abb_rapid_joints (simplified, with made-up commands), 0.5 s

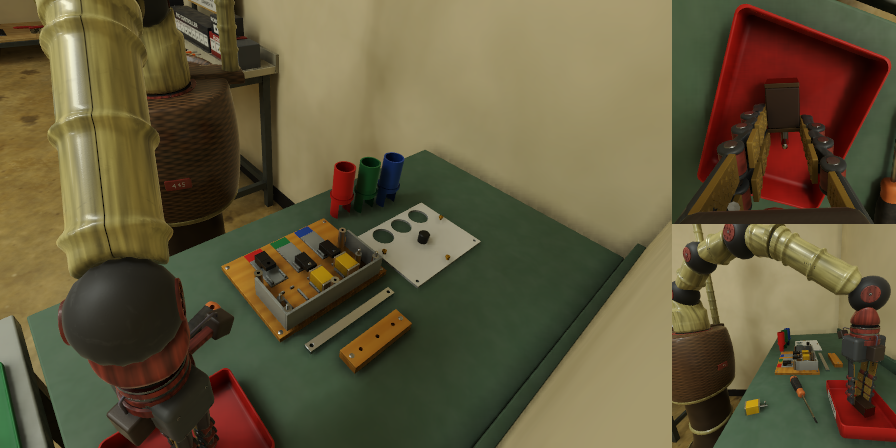R joints 4 58 19 48 0 55 49, 811 -51 52, -1 0 -100, -80 -60 1, 29. Torso joints 300. Base. Camera 1033 9 581, -68 36 -64, 40 91 9
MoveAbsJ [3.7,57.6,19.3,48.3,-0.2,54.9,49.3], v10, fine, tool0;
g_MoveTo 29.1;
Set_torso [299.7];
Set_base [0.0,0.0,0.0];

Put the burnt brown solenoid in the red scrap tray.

MoveAbsJ [3.7,58.7,19.9,48.1,-0.1,53.0,49.3], v40, fine, tool0;
g_MoveTo 45.2;
Set_base [0.2,-0.1,0.0];
